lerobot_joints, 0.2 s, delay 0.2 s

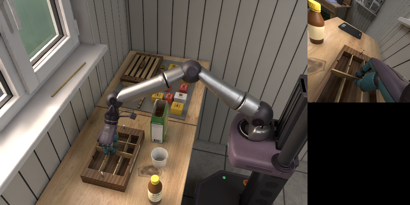R joints 4 64 39 52 3 60 -67, 655 254 73, -12 3 -99, 16 99 1, 0, tips 14 38 125, 23 50 126, 6 54 125, -10 43 56, -22 42 51. Torso joints 681. Base. Camera 284 886 1052, 20 -70 -69, -96 -27 -1
{"j1.pos": 3.9, "j2.pos": 64.5, "j3.pos": 39.3, "j4.pos": 52.0, "j5.pos": 2.6, "j6.pos": 59.9, "j7.pos": -67.4, "grip.pos": 0, "thumb_x.pos": 14.2, "thumb_y.pos": 37.8, "thumb_z.pos": 124.6, "index_x.pos": 23.5, "index_y.pos": 50.2, "index_z.pos": 125.6, "middle_x.pos": 5.7, "middle_y.pos": 53.8, "middle_z.pos": 124.8, "ring_x.pos": -10.1, "ring_y.pos": 43.2, "ring_z.pos": 55.8, "little_x.pos": -22.0, "little_y.pos": 42.3, "little_z.pos": 50.8, "t1.pos": 680.8, "forward.pos": 0.0, "left.pos": 0.0, "turn_left.pos": 0.0}

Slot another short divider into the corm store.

{"j1.pos": 4.1, "j2.pos": 64.3, "j3.pos": 39.2, "j4.pos": 53.1, "j5.pos": 2.5, "j6.pos": 58.8, "j7.pos": -67.4, "grip.pos": 0, "thumb_x.pos": 18.3, "thumb_y.pos": 54.7, "thumb_z.pos": 118.6, "index_x.pos": 22.0, "index_y.pos": 45.7, "index_z.pos": 123.1, "middle_x.pos": 5.4, "middle_y.pos": 49.2, "middle_z.pos": 122.6, "ring_x.pos": -10.2, "ring_y.pos": 43.4, "ring_z.pos": 55.7, "little_x.pos": -21.6, "little_y.pos": 42.3, "little_z.pos": 50.7, "t1.pos": 680.9, "forward.pos": 0.0, "left.pos": -0.1, "turn_left.pos": 0.0}
